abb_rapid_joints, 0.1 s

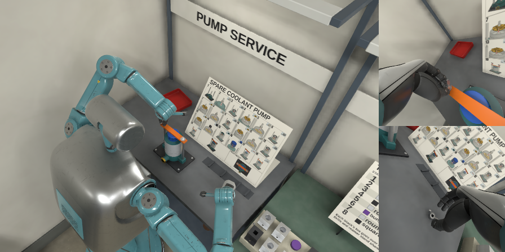R joints 123 101 -116 137 -112 54 -155, 408 -348 51, 0 0 -100, 95 30 0, 36, tips 15 22 124, 24 73 125, 6 72 125. L joints 151 4 -112 107 116 -98 150, 423 66 209, 0 0 -100, -43 -90 -1, 4, tips 15 -36 124, 25 -59 126, 5 -51 123. Torso joints 202. Base. Camera -157 -635 1240, 48 44 -76, 70 -71 3
T_ROB_R: MoveAbsJ [122.6,100.7,-115.7,137.4,-111.9,53.9,-154.7], vmax, fine, tool0;
T_ROB_R: g_MoveTo 35.8;
T_ROB_R: Set_thumb [15.0,21.7,124.3];
T_ROB_R: Set_index [23.6,72.7,125.3];
T_ROB_R: Set_middle [6.1,72.2,125.1];
T_ROB_L: MoveAbsJ [151.1,4.0,-111.9,106.5,116.4,-98.3,150.0], vmax, fine, tool0;
T_ROB_L: g_MoveTo 3.8;
T_ROB_L: Set_thumb [15.2,-35.9,123.5];
T_ROB_L: Set_index [25.1,-58.7,126.3];
T_ROB_L: Set_middle [4.6,-50.6,123.3];
Set_torso [202.0];
Set_base [0.0,0.0,0.0];

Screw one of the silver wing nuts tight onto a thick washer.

T_ROB_R: MoveAbsJ [122.6,100.6,-115.7,137.2,-111.8,53.7,-154.9], vmax, fine, tool0;
T_ROB_R: g_MoveTo 35.6;
T_ROB_R: Set_thumb [14.9,22.5,124.3];
T_ROB_R: Set_index [23.6,72.8,125.3];
T_ROB_L: MoveAbsJ [150.9,8.7,-109.1,113.6,107.7,-94.2,139.2], vmax, fine, tool0;
T_ROB_L: g_MoveTo 0.0;
T_ROB_L: Set_thumb [21.4,-66.7,108.5];
T_ROB_L: Set_index [19.1,-33.9,115.0];
T_ROB_L: Set_middle [5.3,-42.6,119.0];
Set_base [0.0,-0.1,0.0];
